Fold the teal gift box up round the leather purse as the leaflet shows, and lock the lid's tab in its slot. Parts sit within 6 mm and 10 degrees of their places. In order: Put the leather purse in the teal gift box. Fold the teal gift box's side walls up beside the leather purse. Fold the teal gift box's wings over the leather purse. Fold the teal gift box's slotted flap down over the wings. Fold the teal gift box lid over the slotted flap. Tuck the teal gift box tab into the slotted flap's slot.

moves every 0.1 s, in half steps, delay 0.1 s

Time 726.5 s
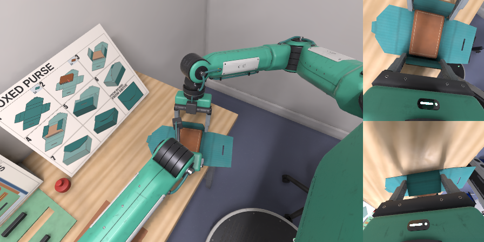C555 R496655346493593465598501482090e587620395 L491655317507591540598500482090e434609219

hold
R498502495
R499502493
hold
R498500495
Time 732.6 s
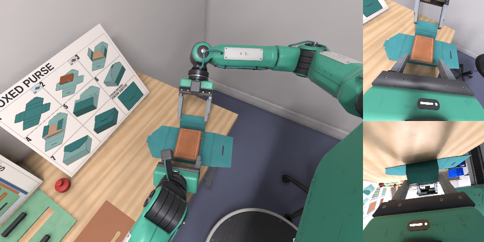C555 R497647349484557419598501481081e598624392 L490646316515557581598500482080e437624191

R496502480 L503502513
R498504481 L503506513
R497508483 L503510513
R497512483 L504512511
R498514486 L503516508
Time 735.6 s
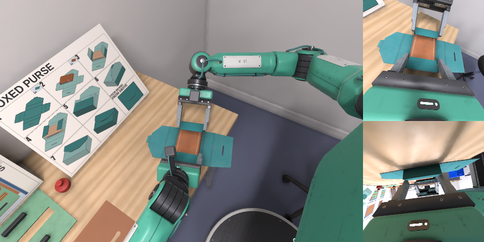C555 R496652344484557419598501481081e598627391 L491652321515557581598500482080e439627195

R504488506
R503490504 L501496498
R503492504500500500529 L501496498
R502494501
hold
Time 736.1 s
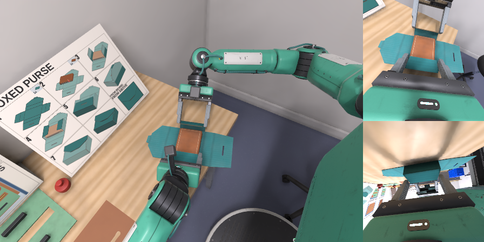C555 R497649346484557419598501481087e598626392 L491651321515557581598500482080e439627195

L499498497
hold
hold
hold
R499494497
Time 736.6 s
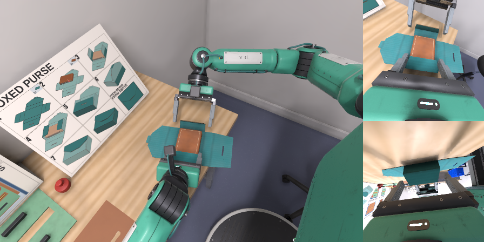C555 R497649346484557419598501481110e598626392 L491651321515557581598500482080e439627195

R499490497502498501500
R502486496505490503500
R504486497509480504500
R503486499511476505500
R503486499510476507500
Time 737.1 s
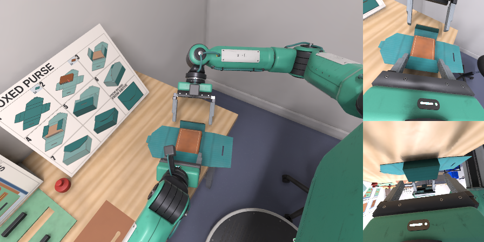C555 R497646346490560421600504491110e595625392 L491651321515557581598500482080e439627195

R504486497510476507500
R502486496510476507500
R502486496510476507500
R502486496511476505500
R500486496513476506500
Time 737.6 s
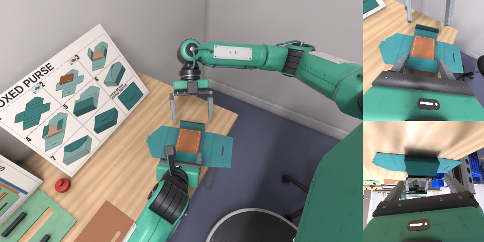C555 R497643346504567426598511515110e587624393 L491651321515557581598500482080e439627195

R498486495512478508500
R498486495510476507500
R498488495511476505500
R496490494511476505500e468476506
R496490494510476507500e471464513
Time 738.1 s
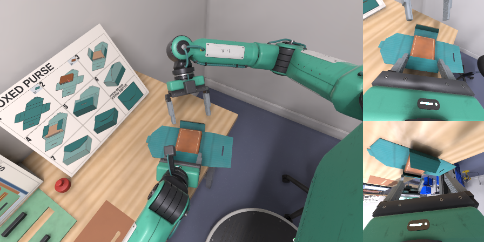C555 R497640345515575435592514537110e579622393 L491651321515557581598500482080e439627195

R496490494510476507500e474462512
R497492492510478507500e473464509
R496494494512478508500e473462509
R496496494512476508500e474466507
R495496493510476507500e470464505
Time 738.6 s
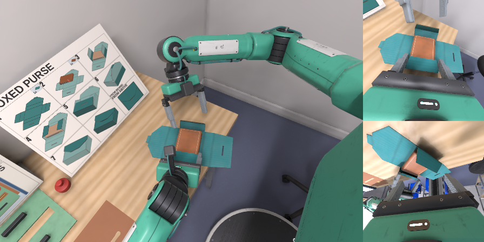C555 R495639344523582448580515558110e572612396 L491651321515557581598500482080e439627195

R496496491511476505500e471466504
R496498491511478505500e471476499
R496500491510478507500e471474499
R496502491510476507500e475472501
R496502491510476507500e474478498
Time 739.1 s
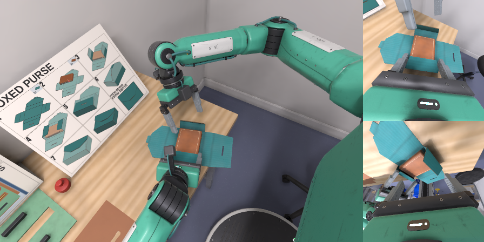C555 R494639342528588461564513576110e565603397 L491651321515557581598500482080e439627195

R496502491510476507500e477480497
R497504492510476507500e477474497
R497504492512476508500
R497504492512478508500
R496504494511478505500e478488496
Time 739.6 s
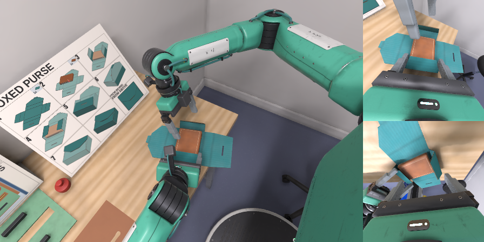C555 R492640340529593477544509590110e559597396 L491651321515557581598500482080e439626195

R496506494511476505500e476480495
R496506494510476507500e481472497
R499504493510478507500
R500504496508482506500
R500504496504486504500
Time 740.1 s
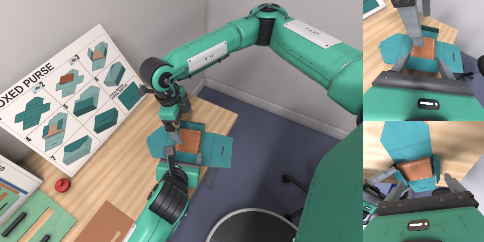C555 R491642339527596492523502597110e554592396 L491651321515557581598500482080e439627195

R500502496504492502500
hold
hold
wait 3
R502498501
hold
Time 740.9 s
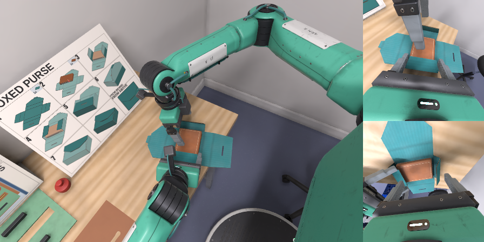C555 R491643339526597495518500598110e553592395 L491651321515557581598500482080e439627195

hold
hold
R500506496
R497512492 L502498496500502500500
R497516492 L503498499
R500516491500502500497
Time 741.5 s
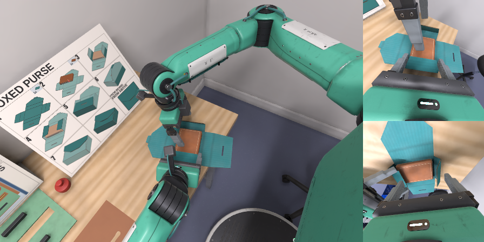C555 R491644339526597495518500598110e553593395 L491651320515557580598500481080e439626195

R500512491 L503500504
R500508491 L504500506
R500506491500500500497 L504500506
R501504489 L502500505
R499504488499500502497 L502500505
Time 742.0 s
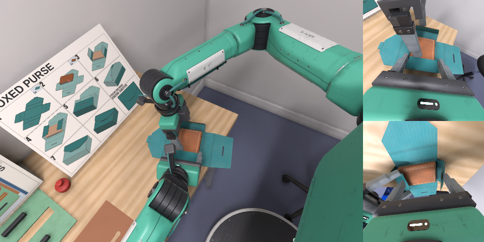C555 R490648337526596495519500598104e551594394 L491651322516557580598500481080e439627196

R499506488 L504500506
R500508491500500500497 L502502505
R500510491 L503502504
R500512491500500500497
R499512493 L502500501
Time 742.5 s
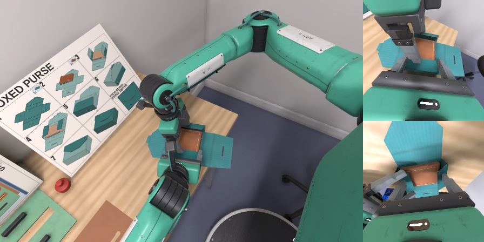C555 R490650334526597495519500598098e550596393 L492651324516557580598500481080e439627198

R501508494500500500497
R502504496
R501502498500500500497 L501500498
hold
R501500498500500500497
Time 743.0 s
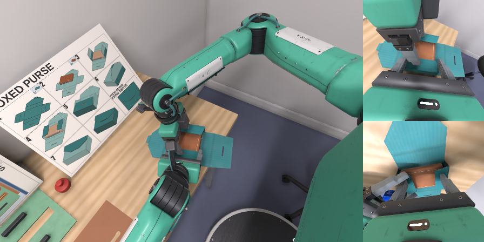C555 R490652333526596495519500598089e549597393 L492652324516557580598500481080e439627198

hold
R501500498500500500497
hold
R503500499499498502497
hold
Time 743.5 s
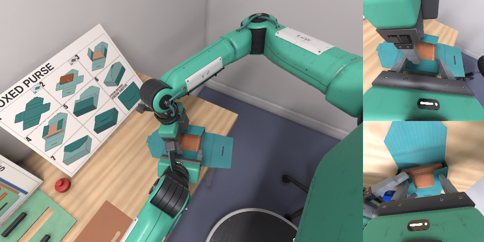C555 R490652333526596495519500598083e549597392 L492652324516557580598500481080e439627198

R501498498500500500497
R501498498
R501498498500500500497
hold
hold
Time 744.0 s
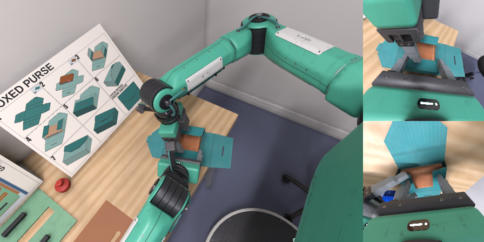C555 R490652333526597495519500598074e549597392 L492652324516557580598500481080e439627198

hold
L501498498500500500520
hold
hold
hold
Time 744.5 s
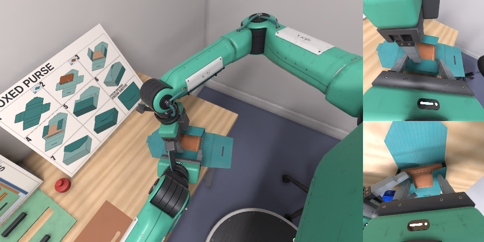C555 R490652333526597495519500598074e549597392 L492652324516557580598500481080e439627198

hold
hold
hold
hold
R501500498500500500506 L503494490
R501502498 L501488480
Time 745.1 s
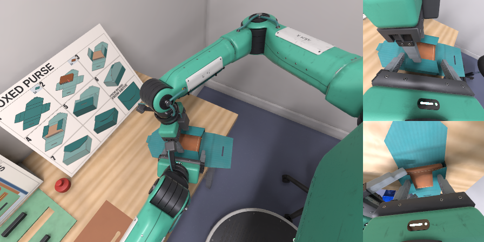C555 R490652333526597495519500598074e549597393 L492652324516557580598500481100e439627198

L500486478e493486483
R501504498 L499486479e492484485
L499486479e494488481
R501504498 L500486478e496490482
L500488478e496490482
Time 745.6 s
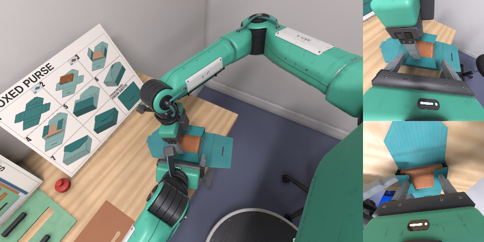C555 R490653333526596495519500598080e549597392 L491649319516557580598500481100e438625194

R501504498 L502488479500500500497
L506490483499498502500
L513492487497498505500
L519496489495500506497
L523496489495500506500
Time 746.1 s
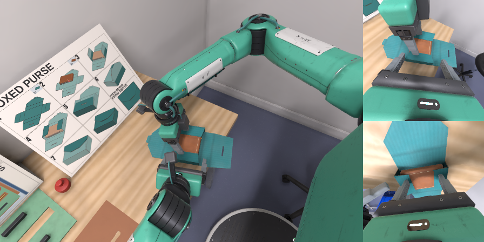C555 R490653333526597495519500598080e549598392 L493646314514558580598502482097e438624191

L527496487495498506497
L530496488495498506500
L534498490496498509497
L538500492496498509500e504506538
L540500491494498508497e504504542
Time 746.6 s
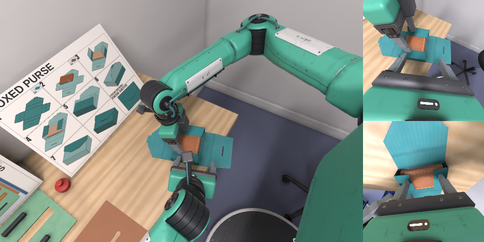C555 R490653333526596495519500598080e549598392 L500645311509563577598507483088e439626197

L541500494493500510500
L543504495493500510497
L544506497493498510500
L547506499493498510497
L549508500493498510500
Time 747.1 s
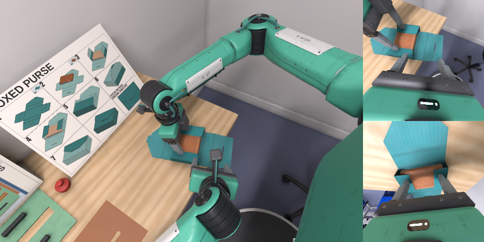C555 R490653333526596495519500598080e549597392 L511646310502568573597515483082e442629210

L546510503493498510497
L543512504490498511500
R501504498 L542512505490498511497
L541514507493498510500
L537514507493498510497e527500558
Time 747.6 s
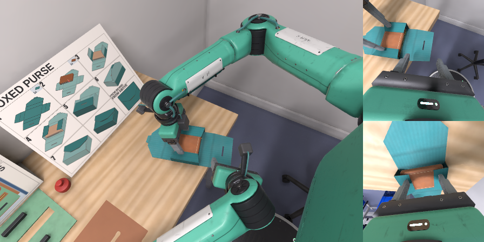C555 R490653333526597495519500598080e549598392 L523649311494573568596523483073e450633229

L532516507493498510500e521480562
L528516512493498510497e513466563
L523518512493498510500e511460559
L517518511493498510497e511466550
L512516508493498510500e512476539
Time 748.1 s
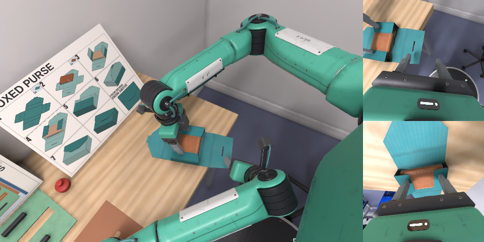C555 R490653333526597495519500598080e549598392 L532654314486577563594531484067e455628246

R501502498 L508512506495500506497e508486524
hold
L501502498500500500497
hold
L501500498500500500497
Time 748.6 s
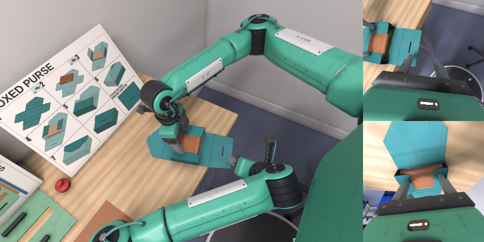C555 R490653333526597495519500598080e549598392 L533657316481578560592535483058e457625252

hold
L501498498500500500497
hold
L499498497500500500497
hold
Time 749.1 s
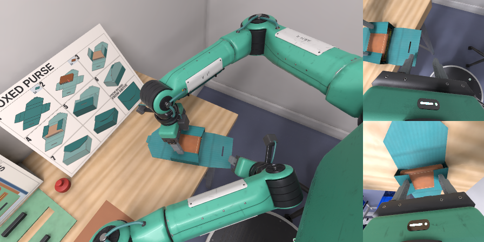C555 R490653333526597495519500598080e549598392 L533657316481578559592535483052e457625252

L501498498500500500497
hold
L501500498500500500497
hold
L499498497500500500497
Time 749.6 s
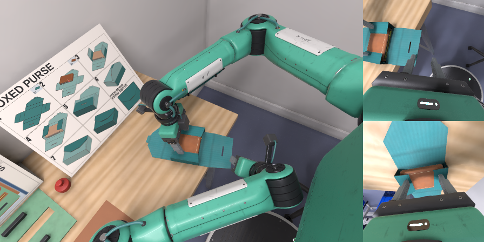C555 R490653333526597495519500598080e549598392 L533657316481578559592535483043e457625252

hold
L501498498500500500497
hold
L501500498502500501497
hold
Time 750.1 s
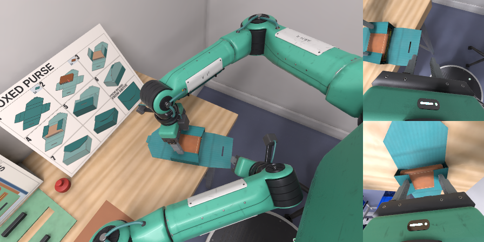C555 R490653333526597495519500598080e549598392 L533657316481578559592535483037e457625252

L499498497500500500497
hold
L501498498500500500497
hold
L501500498500500500497
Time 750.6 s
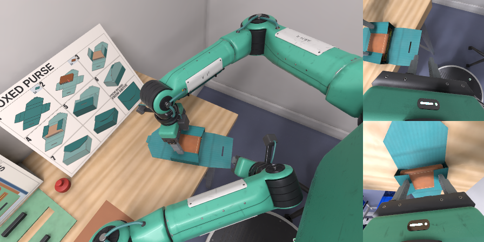C555 R490653333526597495519500598080e549598392 L533657316481578559592535483028e457625252

hold
L499498497500500500497
hold
L501498498500500500497
hold
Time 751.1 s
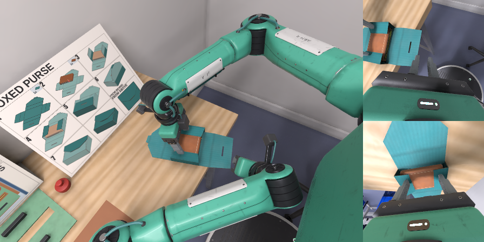C555 R490653333526597495519500598080e549598392 L533657316481578559592535483022e457625252

L501500498500500500497
hold
L501498498500500500497
hold
L499498497502500501497
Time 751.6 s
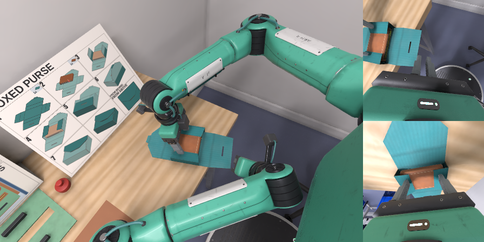C555 R490653333526597495519500598080e549598392 L533657316481578559592535483013e458625252

hold
L501500498500500500497
hold
L501498498500500500497
Le502512492
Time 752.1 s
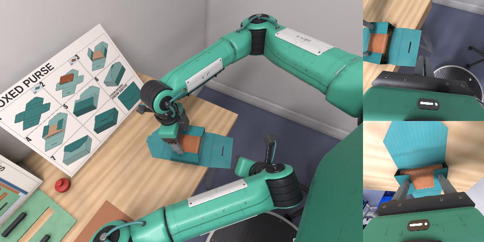C555 R490653333526597495519500598080e549598392 L533657316481578559592535483004e458625252

Le510536480
Le517554470
Le522558469
Le526556470
L501500498e525548472
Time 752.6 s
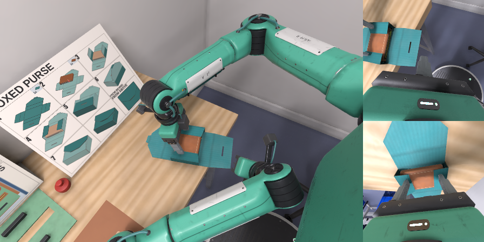C555 R490653333526597495519500598080e549598392 L533657316481578559592535483000e461635247

L500504500502500501500e510522485
L497508501504500502500e491492500
L496512503503500504500e482474509
L498512504503502504500e480468513
L497512505504504504500e479464512
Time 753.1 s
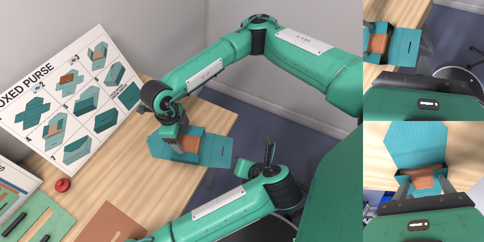C555 R490653333526597495519500598080e549598392 L533659316480577560592537483000e463639245

L494512504504502504500e479464512
L491510504504502504500e480462513
L491510504503502504500e481464511
L491508504503502504500e485470508
L494504504e487476507
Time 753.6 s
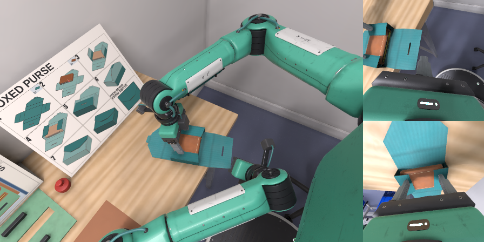C555 R490653333526597495519500598080e549598392 L531663318478574563590541483000e458629249

Le494486504
L498498499
hold
hold
L498496499502500501500e494488504
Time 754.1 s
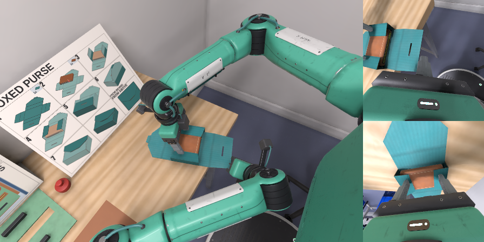C555 R490653333526597495519500598080e549598392 L530663319478574564589542483000e456626250

L496490498e489476508
L498486499e488470510
L499484497e488470510
L497480496503502499500e489474504
L495478497e490484497
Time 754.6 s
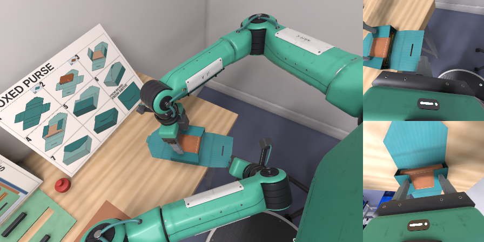C555 R490653333526597495519500598080e549598392 L529661319478573565589542483000e455620252

L495474497
L492472498502500501500
L489472499
L487474498503500499500
L485474499504500500500
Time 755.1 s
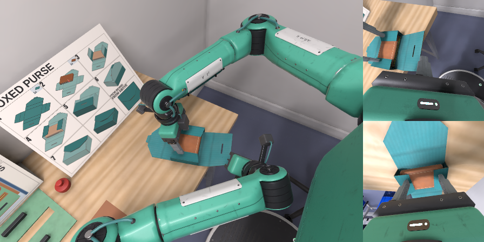C555 R490653333525597495519500598080e549598392 L528654319479572566589542482000e452616252

L480474499504502500500
L478474500
L475476501503500499500
L472480502503500499500
L472480502
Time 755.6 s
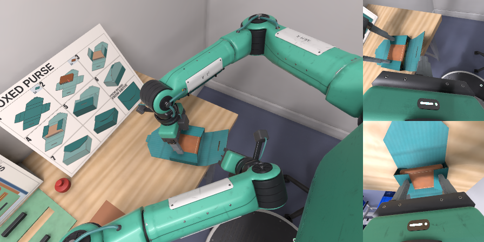C555 R489653333525597495519500598080e549598392 L523647319481570568589542482000e448612248

L472482502502500501500
L472486502
L471488504
L471490504
L471494504
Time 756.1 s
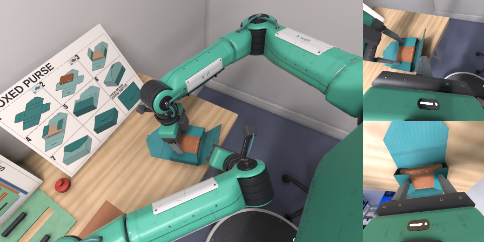C555 R489653333525597495519500598080e549598392 L515643320481569569589542482000e443608242

L472496502e483486476
L479500501e488488483
hold
hold
hold
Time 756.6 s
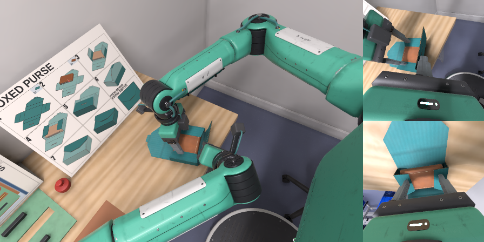C555 R489653333525597495519500598080e549597392 L510642321481569569589542482000e440605238

R504504497 L492496498500502500500
L486494497500506500500
L481494497
L482496500503502499500
L481498502
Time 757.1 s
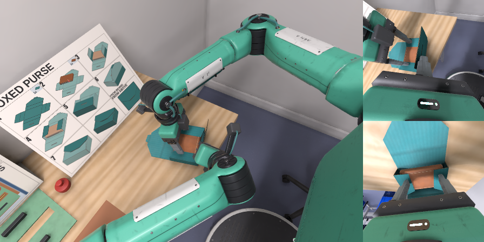C555 R490653333525597495519500598080e549597392 L507642321483570570588542480000e438603235

L482500500503502499500
L482504500
L482506500502500501500
L484508501502500501500
L484510501503500499500
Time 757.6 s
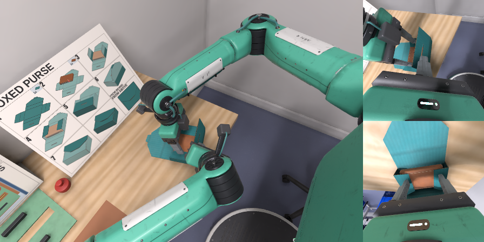C555 R490653333525597495519500598080e549597392 L502642322484568572588542480000e436603229

L484510501
L487510500502502501500
L489508499502502501500
L494506499
L496502498
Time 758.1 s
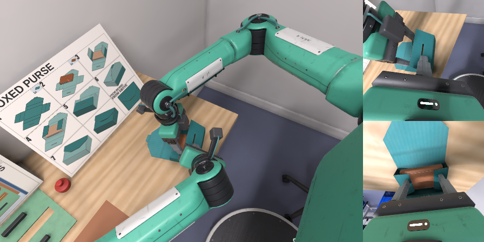C555 R490653333525597496519500598080e549597392 L498645323485566573588543480000e435605225

L499500497
hold
hold
R504500497498500499497
R504496497
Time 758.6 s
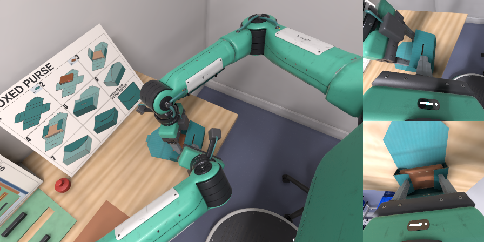C555 R490653333525597495519500598080e549597392 L498645323485566573588543480000e434605224

R504494497500500500497
R503490499500500500500
R501486498
R500484500
R500484500
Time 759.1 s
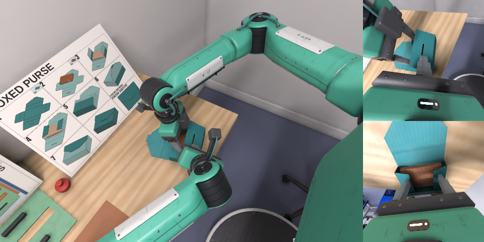C555 R490651333526597495519500598076e549597393 L498645323485566573588543480000e434605224

R498484499
R494486499499500502500
R487488500501500503500
R484490501502502505500
R481490502502502505497
